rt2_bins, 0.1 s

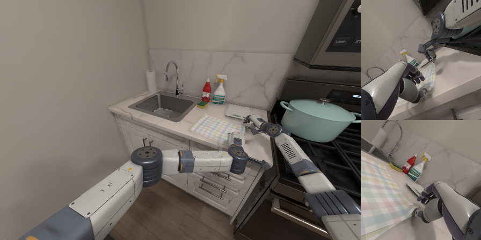R 817 -397 950, 60 10 -79, 78 13 61, 21, tips 16 28 124, 21 64 126, 4 65 125, -13 65 122, -28 67 110. L 628 -273 950, 58 -22 -79, -74 28 -62, 22, tips 15 -28 124, 21 -65 125, 4 -65 125, -12 -65 122, -27 -67 109. Base. Head 3 33. Camera 139 5 1409, 84 4 -54, 5 -100 0

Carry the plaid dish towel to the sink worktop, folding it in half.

0 118 124 135 128 128 128 198 128 128 128 128 128 128 128 128 128 128 128 128 128 128 128 119 134 134 128 128 128 197 128 128 128 128 128 128 128 128 128 128 128 128 128 128 128 128 128 128 128 128
